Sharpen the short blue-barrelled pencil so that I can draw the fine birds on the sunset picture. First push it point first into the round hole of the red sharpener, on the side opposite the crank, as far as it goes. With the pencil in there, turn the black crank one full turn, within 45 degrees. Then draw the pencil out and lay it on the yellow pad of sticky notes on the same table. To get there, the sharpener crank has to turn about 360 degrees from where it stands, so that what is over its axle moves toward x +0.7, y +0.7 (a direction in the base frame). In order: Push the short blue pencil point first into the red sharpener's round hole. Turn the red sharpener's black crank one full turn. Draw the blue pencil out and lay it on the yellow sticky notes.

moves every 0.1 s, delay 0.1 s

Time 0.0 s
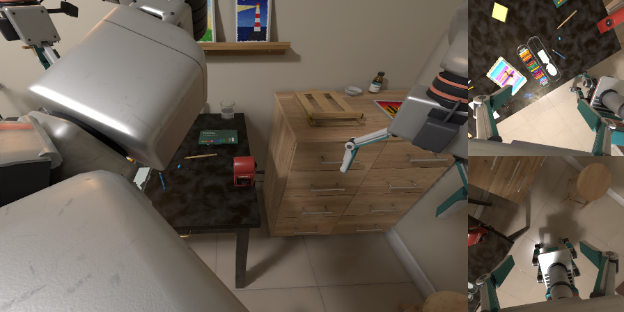C541 R573575309500600500573500431144e615510236 L398555372500600500573500431144e478509355

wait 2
L501501499
L501501498498499500500
L503502496497498500500
L504503495495497500500
L505505493494497500500
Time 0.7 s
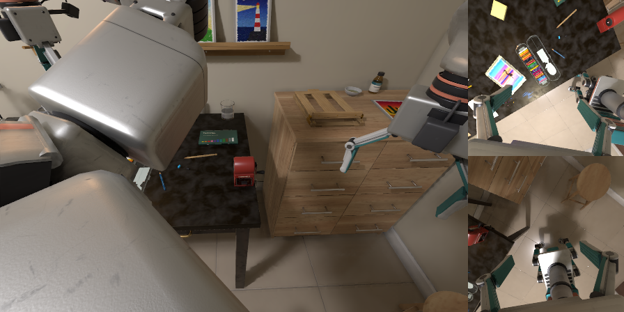C541 R573575309500600500573500431144e615510236 L399555371500600498574498432144e479509356

L506506491493496500500e505502499
L507507489491495500500e505500498
L508507487490494500500e506503499
L509507485488493501500e507504499
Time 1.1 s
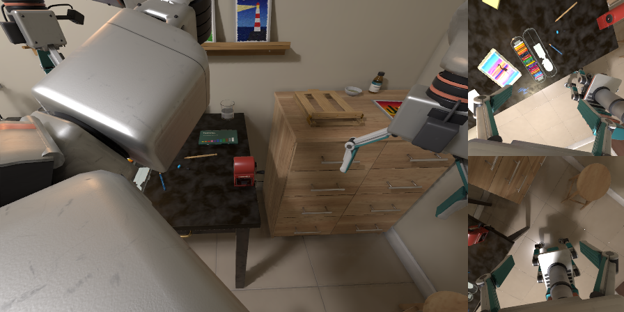C541 R573575309500600500573500431144e615510236 L400557369500600490576494436144e480510355

L510507484486492502500e508505499
L511507482485492503500e510505498
L511506480483491504500e511506498
L511506478482491505500e511509499
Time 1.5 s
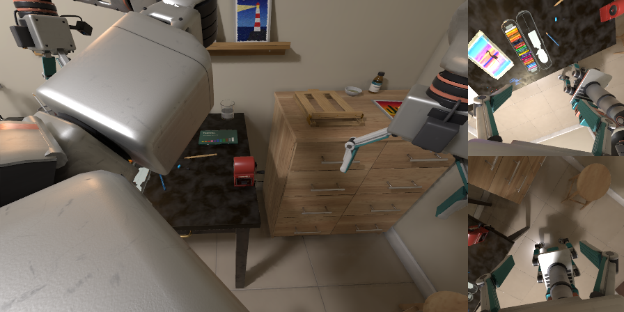C541 R573574309500600500573500431144e615510236 L404559363499597474583486445144e484512355

L511504476480490506500e511509499
L512503475479490507500e512511499
L511500474478490509500e512509498
L510499473477490511500e512510498
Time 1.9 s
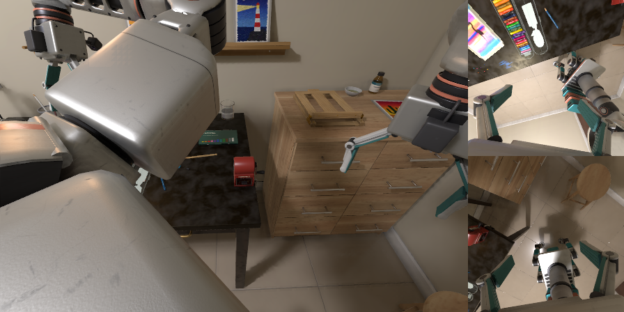C541 R573575309500600500573500431144e615510236 L407561356497590456588482456144e486514354

L509496473475491513500e512511498
L508493473474491514500e515516498
L507490473472493516500e515518499
L505487473471494517500e514520499
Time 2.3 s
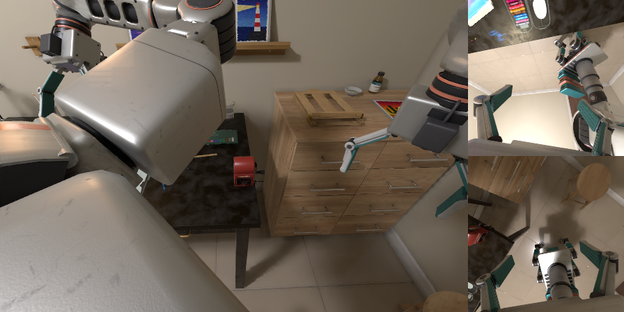C541 R573575309500600500573500431144e615510236 L410559348491575434594485470144e491518354

L503484473469495518500e511523501
L500481475467496519500e510527502
L498478477465498518500e507531504
L496474478462499516500e506538505
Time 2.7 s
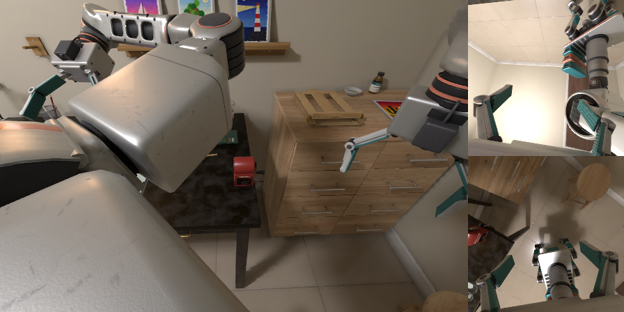C541 R573575309500600500573500431144e615510236 L410554338482542411598498479144e495527354

L494471480458499513500e500544508
L492468482455497509500
L491467487452494505500
L491466491452490500500e483561511
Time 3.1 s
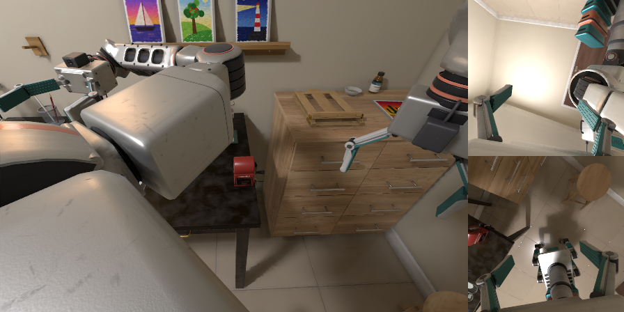C541 R573574309500600500573500431144e615510236 L409545333480502402598501480144e496537356

L491466496452485497500e477564510
L492466501454480495500e472565508
L494467507455475494500
L495469514457471495500
